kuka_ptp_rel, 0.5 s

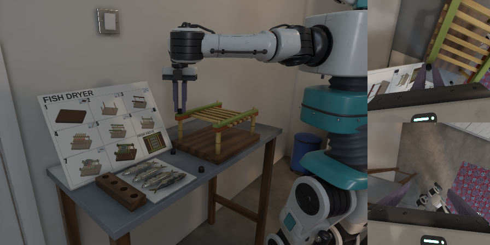R joints 101 67 -78 126 -73 105 -68, 340 -272 263, 0 0 -100, -77 -64 0, 128. L joints 70 92 -68 107 91 -92 -14, 355 494 164, 0 0 -100, -48 -88 0, 18. Torso joints 381. Base. Camera -554 732 412, 92 -25 -31, -27 -96 0

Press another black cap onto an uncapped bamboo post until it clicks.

R: PTP_REL {A1 -0.01, A2 0.07, A3 0.01, A4 0.03, A5 -0.01, A6 -0.01, A7 -0.05}
L: PTP_REL {A1 1.07, A2 -0.36, A3 1.57, A4 -0.24, A5 0.57, A6 -2.57, A7 0.15}
L: GRIP(32.5)
